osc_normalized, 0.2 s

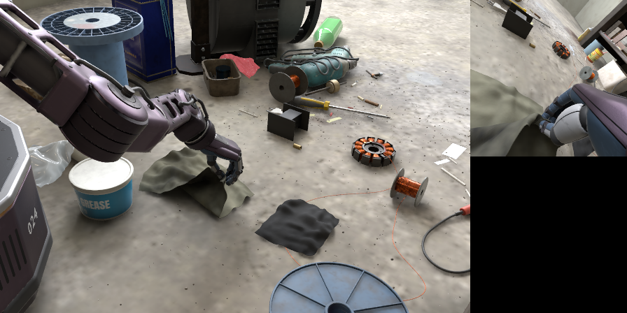R 227 -568 63, 0 1 -100, 24 -97 -1, 0, tips 14 38 102, 17 51 106, 4 50 105, -11 44 102, -23 46 91. Camera -585 -496 636, 84 -10 -54, -11 -99 2

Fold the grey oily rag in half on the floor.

[0.032, -0.085, -0.145, 0.000, 0.001, -0.195, 1.00, 0.000, 0.000, 0.000, 0.000, 0.000, 0.000, 0.000, 0.000, 0.000, 0.000, 0.000, 0.000, 0.000, 0.000, 0.000]
